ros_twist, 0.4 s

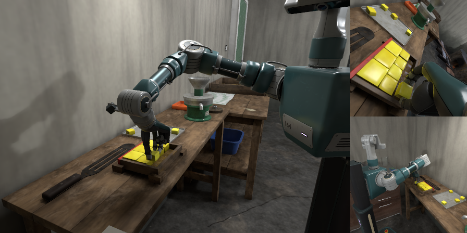R 512 -104 85, -3 2 -100, -47 -88 0, 32, tips 14 18 124, 23 65 125, 6 65 125, -10 41 61, -22 40 55. Base. Camera 479 551 418, -6 -95 -30, -100 6 0

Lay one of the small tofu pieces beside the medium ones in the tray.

twist: {linear: {x: -0.005, y: -0.004, z: -0.037}, angular: {x: 0.09, y: 0.16, z: 0.00}}
gripper: {position: 0.017}
thumb: {thumb_x: 0.000, thumb_y: 0.000, thumb_z: 0.000}
index: {index_x: 0.000, index_y: 0.000, index_z: 0.000}
middle: {middle_x: 0.000, middle_y: 0.000, middle_z: 0.000}
ring: {ring_x: 0.000, ring_y: 0.000, ring_z: 0.000}
little: {little_x: 0.000, little_y: 0.000, little_z: 0.000}
cmd_vel: {linear: {x: 0.000, y: 0.000}, angular: {z: 0.000}}
